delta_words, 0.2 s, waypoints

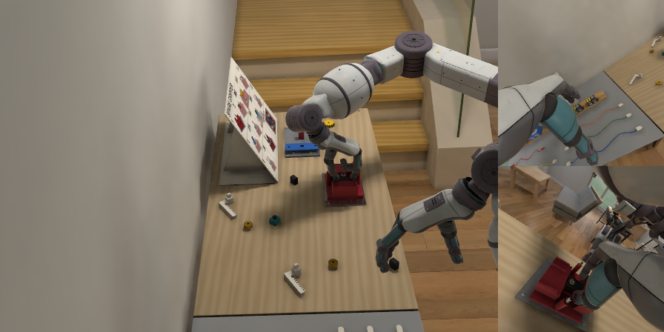R 215 1189 1748, 3 100 -1, 100 -3 -4, 17, tips 22 32 153, 23 84 155, 9 55 86. L 278 908 1030, 0 100 0, 100 0 -2, 119, tips 21 14 152, 30 -130 154, 6 -130 154. Base. Camera 1257, -4 54 84, 100 7 0

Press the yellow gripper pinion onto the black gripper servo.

R up 26 tipaway 0 close 1t499500500i500500500m500500502 L right 0 B500500500
